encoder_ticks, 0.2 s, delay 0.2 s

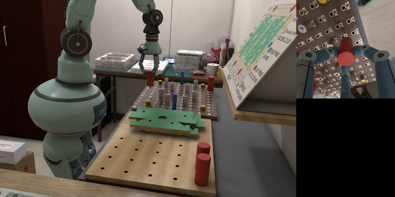R joints -32 7 134 -5 35 -89, 286 175 1018, 1 -1 -100, -58 81 -2, 27, tips 0 -21 145, 19 12 146, -17 10 145. Torso joints 320. Base. Camera 500 -1054 1311, -17 93 -32, 98 19 3
1682,2132,3570,1989,2449,1030,27,0,-21,145,19,12,146,-17,10,145,320,0,0,2048

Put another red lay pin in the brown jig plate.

1525,2207,3471,1993,2479,1182,12,0,6,130,-15,-9,120,17,-8,120,320,0,0,2048
